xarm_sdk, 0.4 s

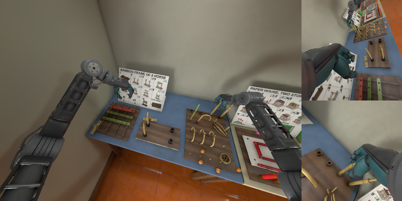R 718 -437 139, -1 0 -100, 100 8 -1, 26, tips 15 26 125, 24 67 126, 6 67 125, -10 40 66. L 621 194 281, -1 0 -100, -35 94 0, 36, tips 15 -21 124, 24 -72 125, 6 -72 125, -10 -40 66. Base. Camera 237 7 716, 64 6 -76, 9 -100 0
right.set_servo_cartesian([718.2, -437.2, 138.7, -179.6, 0.2, 94.8])
right.set_gripper_position(228)
right.move_thumb(15.0, 26.3, 124.5)
right.move_index(23.9, 66.8, 125.5)
right.move_middle(6.2, 67.4, 125.1)
right.move_ring(-10.0, 39.8, 65.5)
left.set_servo_cartesian([620.7, 193.5, 280.8, 179.9, -0.3, -159.5])
left.set_gripper_position(318)
left.move_thumb(14.7, -21.4, 124.3)
left.move_index(23.6, -72.2, 125.2)
left.move_middle(5.9, -72.3, 125.0)
left.move_ring(-9.9, -40.2, 66.1)
base.move(0.0, 0.0, 0.0)

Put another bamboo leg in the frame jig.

right.set_servo_cartesian([718.2, -437.2, 130.7, -179.6, 0.0, 94.9])
right.set_gripper_position(174)
right.move_thumb(15.0, 32.3, 124.5)
right.move_index(23.9, 60.8, 125.5)
right.move_middle(6.2, 62.4, 125.1)
right.move_ring(-10.0, 39.9, 65.2)
left.set_servo_cartesian([620.7, 193.3, 280.8, 179.9, -0.3, -159.5])
left.set_gripper_position(317)
left.move_thumb(14.7, -22.1, 123.9)
left.move_index(23.6, -72.4, 125.3)
left.move_middle(5.8, -71.6, 124.7)
left.move_ring(-9.9, -39.8, 66.0)
